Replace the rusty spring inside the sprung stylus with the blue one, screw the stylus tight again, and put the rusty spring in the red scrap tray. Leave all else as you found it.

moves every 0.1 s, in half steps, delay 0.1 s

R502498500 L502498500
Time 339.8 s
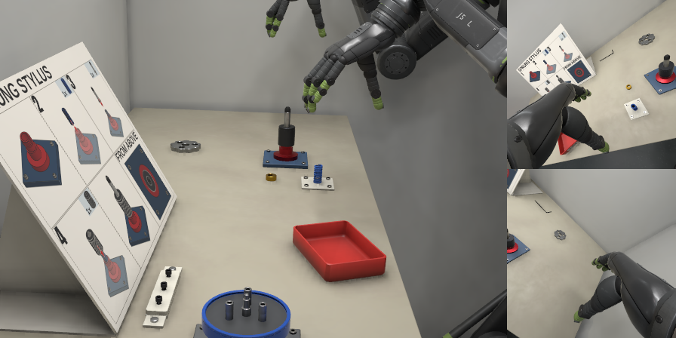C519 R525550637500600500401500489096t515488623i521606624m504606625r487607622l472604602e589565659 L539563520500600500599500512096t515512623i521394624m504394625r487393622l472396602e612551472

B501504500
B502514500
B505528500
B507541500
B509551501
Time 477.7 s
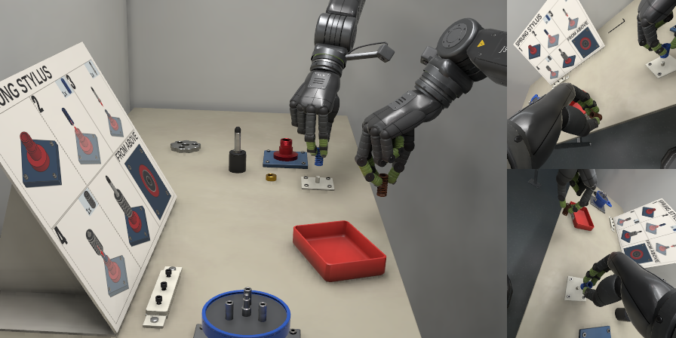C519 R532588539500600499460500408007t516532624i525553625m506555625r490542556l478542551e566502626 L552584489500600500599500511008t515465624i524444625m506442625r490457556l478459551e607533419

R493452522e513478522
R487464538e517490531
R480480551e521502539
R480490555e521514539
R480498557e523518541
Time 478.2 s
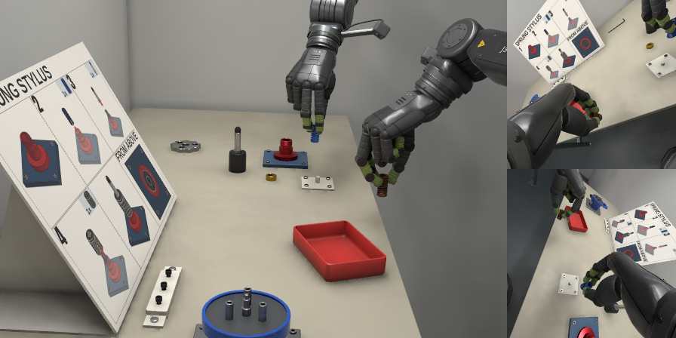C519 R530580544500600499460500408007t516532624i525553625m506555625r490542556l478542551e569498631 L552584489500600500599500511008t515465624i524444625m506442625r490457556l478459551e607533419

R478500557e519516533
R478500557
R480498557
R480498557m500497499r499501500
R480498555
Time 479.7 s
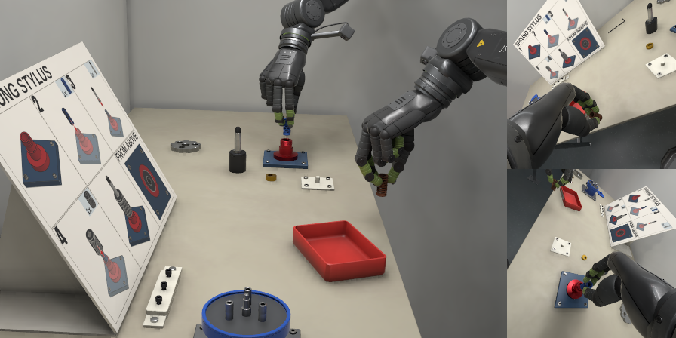C519 R518585572500600499460500408007t516532624i525553625m506556625r489543556l478542551e578508645 L552584489500600500599500511008t515465624i524444625m506442625r490457556l478459551e607533419

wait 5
R500500498502500500500
R500500496504500500500
R502502496506500500500
R502502496
R502504496504500500500
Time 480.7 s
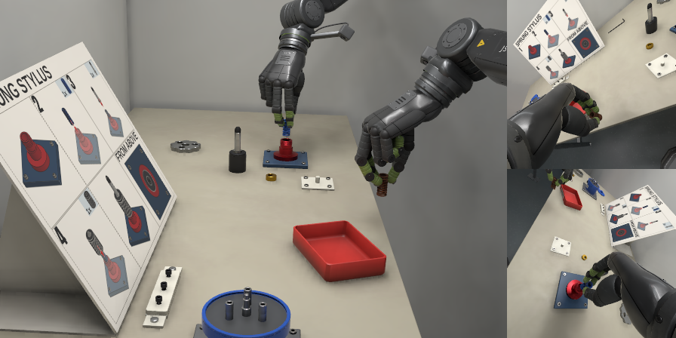C519 R518585572500600501460501408007t516532624i525553625m506556625r489543556l478542551e577507644 L552584489500600500599500511008t515465624i524444625m506442625r490457556l478459551e607533419

R500502496504500500500
R500502498506500500500
R500500498
R502498498504500500500
hold
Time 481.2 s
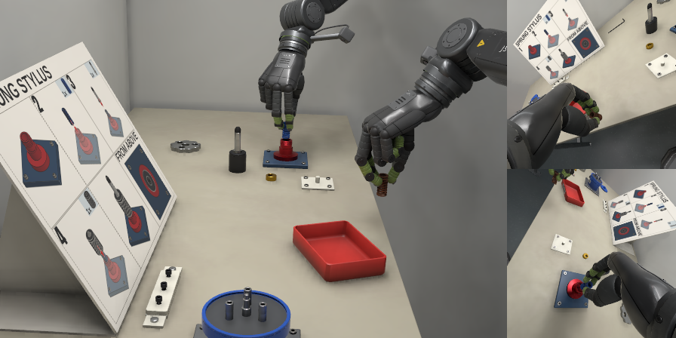C519 R518586571500600505460505408007t516532624i525553625m506556625r489543556l478542551e576506642 L552584489500600500599500511008t515465624i524444625m506442625r490457556l478459551e607533419

hold
hold
R502500500
R504500500
hold
R504500500
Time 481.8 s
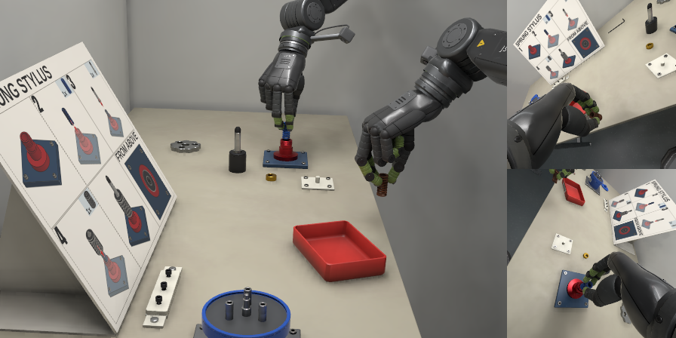C519 R518586571501600506460506408007t516532624i525553625m506556625r489543556l478542551e576506642 L552584489500600500599500511008t515465624i524444625m506442625r490457556l478459551e607533419

hold
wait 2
R502498498
R502500498
R502502498
R502502500
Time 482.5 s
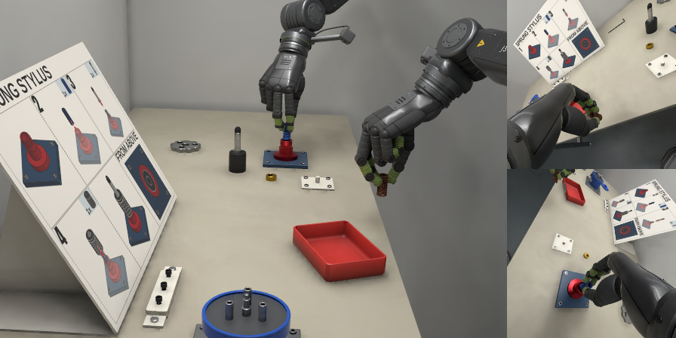C519 R518587571501600506460506408007t516532624i525553625m506556625r489543556l478542551e576506642 L552584489500600500599500511008t515465624i524444625m506442625r490457556l478459551e607533419

R500502500
hold
R502504500
R502504500
R502506500
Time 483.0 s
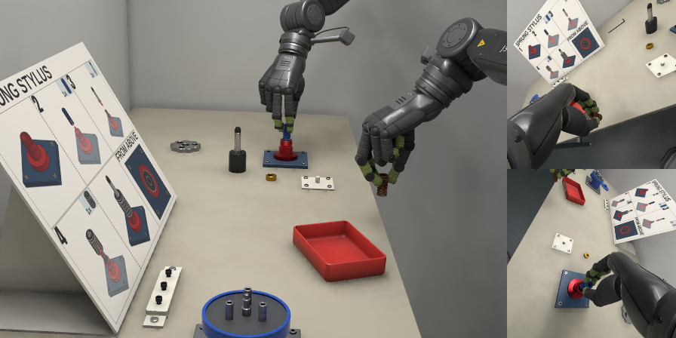C519 R518587571500600506460506409007t516532624i525553625m506556625r489543556l478542551e576507642 L552584489500600500599500511008t515465624i524444625m506442625r490457556l478459551e607533419

R502508500
hold
hold
hold
R504502500
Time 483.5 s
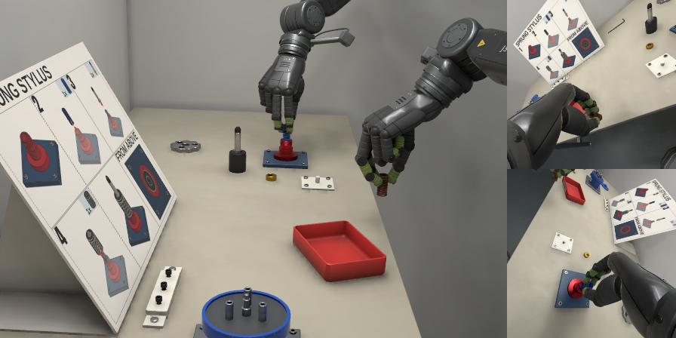C519 R518588571500600506460506409007t515532624i524552625m506555625r489543556l478542551e576507642 L552584489500600500599500511008t515465624i524444625m506442625r490457556l478459551e607533419

R504498500
R504496500
R502494500
hold
R502494502
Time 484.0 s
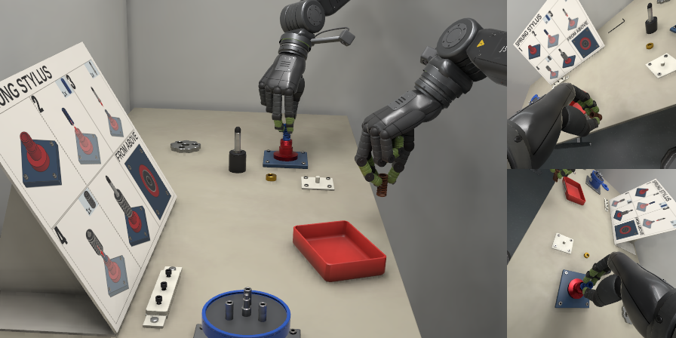C519 R518588571501600506460506408007t515532624i524552625m506555625r489543556l478542551e576507642 L551584489500600500599500511008t515465624i524444625m506442625r490457556l478459551e607533419

hold
hold
hold
hold
R500498500
R500500500
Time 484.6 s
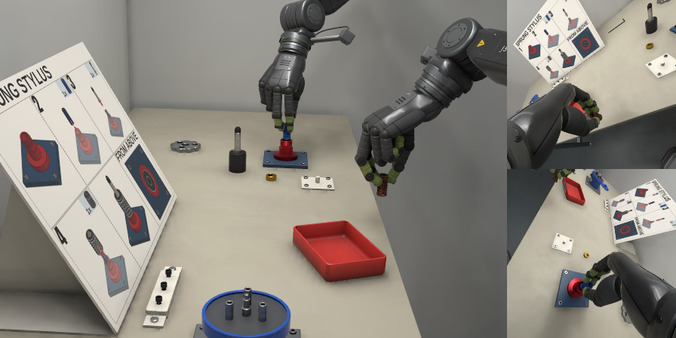C519 R518587571501600506460506408007t516532624i524553625m506555625r489543556l478542551e576507642 L552584489500600500599500511008t515465624i524444625m506442625r490457556l478459551e607533419

hold
hold
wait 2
R502500498
hold
R502502498
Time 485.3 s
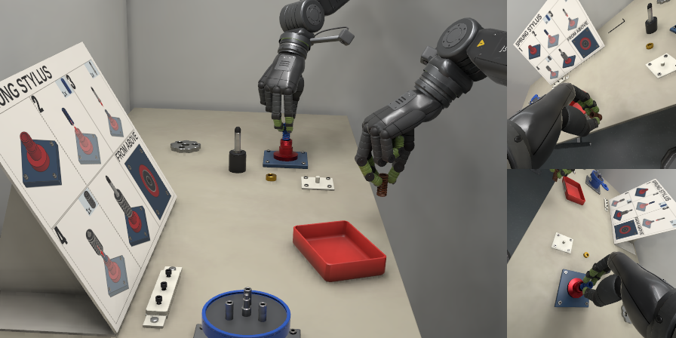C519 R518588571501600506460506408007t516532624i524553625m506555625r489543556l478542551e576507642 L552584489500600500599500511008t515465624i524444625m506442625r490457556l478459551e607533419

hold
Lt501492498i498505498
R502502500
hold
hold
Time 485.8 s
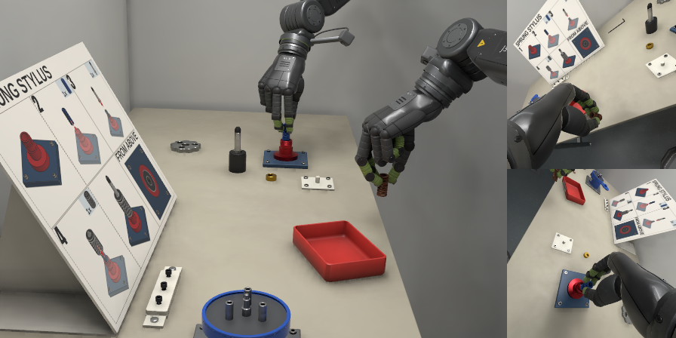C519 R518588571500600506460506409007t516532624i524553625m506555625r489543556l478542551e576507642 L552584489500600500599500511008t515466624i523444625m506442625r490457556l478459551e607533419

Lt501494499i500502500m500503499r500500501
Ll501500501
Li500503499r500501502
Lt501494498l501500502
hold
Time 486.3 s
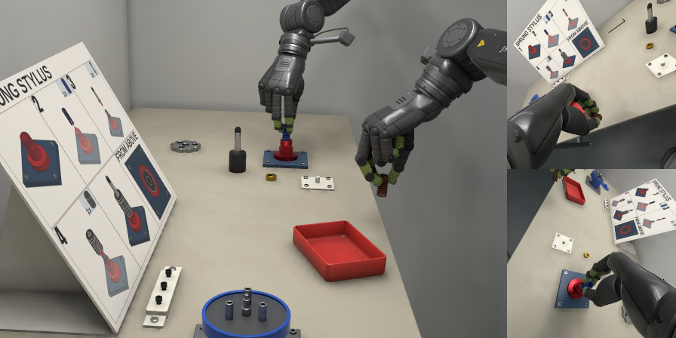C519 R518588571500600506460506409007t516532624i524553625m506555625r489543556l478542551e575507642 L552584489500600500599500511009t515466625i524444626m506441625r490457557l479459552e607533419

hold
R504500502
R504498502
R504496500
R502494500
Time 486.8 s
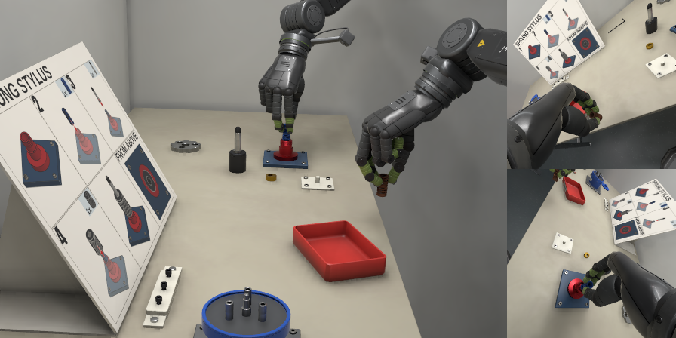C519 R518588571500600506460506408007t516532624i524553625m506555625r489543556l478542551e576507642 L552584489500600500599500511008t515466624i524444625m506441625r490458558l479459553e607533419

hold
hold
hold
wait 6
R502496498
R502494498
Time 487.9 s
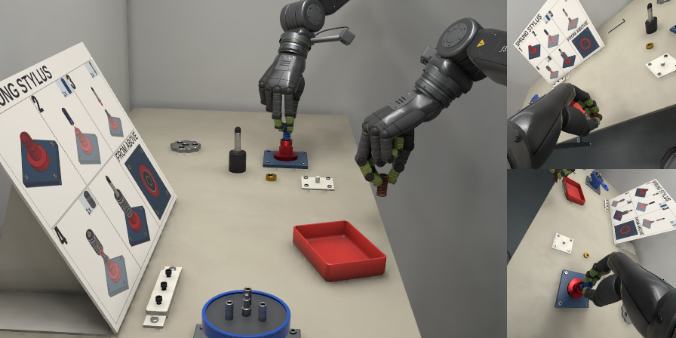C519 R518587571501600506460506408007t516532624i524553625m506555625r489543556l478542551e576507642 L552584489500600500599500511008t515466624i524444625m506441625r490458558l479459553e607533419

R502492498
R502492498
R502494500
hold
hold
R502500500
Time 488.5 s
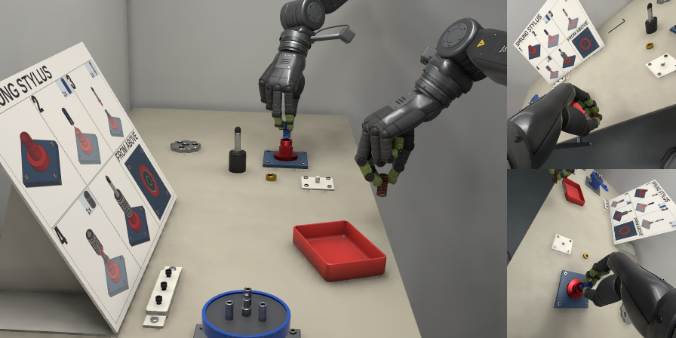C519 R518586571500600506460506408007t516532624i524553625m506555625r489543556l478542551e576506642 L552584489500600500599500511008t515466624i524444625m506441625r490458558l479459553e607533419

hold
R502500500
R502500500
hold
hold
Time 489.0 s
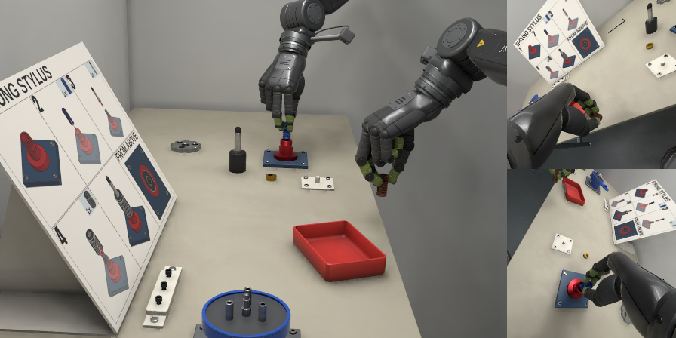C519 R518587571501600506460506408007t516532624i524553625m506555625r489543556l478542551e576507642 L552584489500600500599500511008t515466624i524444625m506441625r490458558l479459553e607533419

R502498498
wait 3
R502498500
hold
R500498500
hold
hold
R502498500
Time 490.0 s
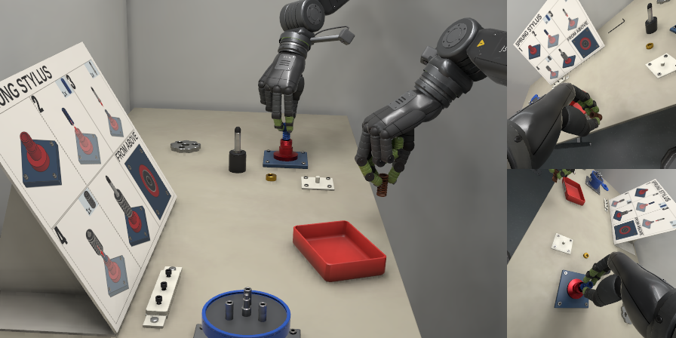C519 R518587571501600506460506408007t516532624i524553625m506555625r489543556l478542551e576507642 L552584489500600500599500511008t515466624i524444625m506441625r490458558l479459553e607533419

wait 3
R502500500
hold
R504500500
hold
R502500500
hold
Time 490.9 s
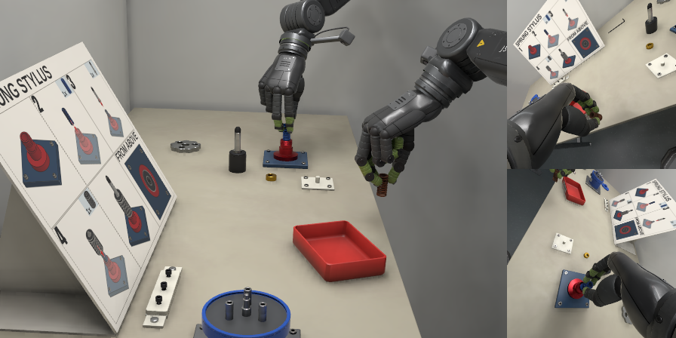C519 R518588571501600506460506408007t516532624i524553625m506555625r489543556l478542551e576507642 L552584489500600500599500511008t515466624i524444625m506441625r490458558l479459553e607533419

R500500500
R502500500
R502502500 Lt500494498i499503499
hold
hold
